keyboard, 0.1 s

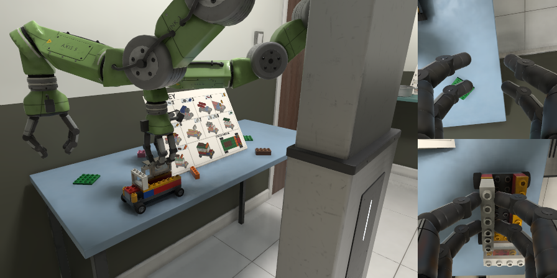R -145 312 743, 1 100 1, 69 0 -73, 9, tips 19 -12 146, 18 13 146, -18 13 146, -18 -13 146. L -389 233 634, 0 100 0, -83 0 -55, 36, tips 18 26 146, 18 -26 147, -18 -25 147, -18 26 147. Base. Camera 413, 0 31 95, 100 0 0

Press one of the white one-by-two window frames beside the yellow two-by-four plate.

R> f1 x9
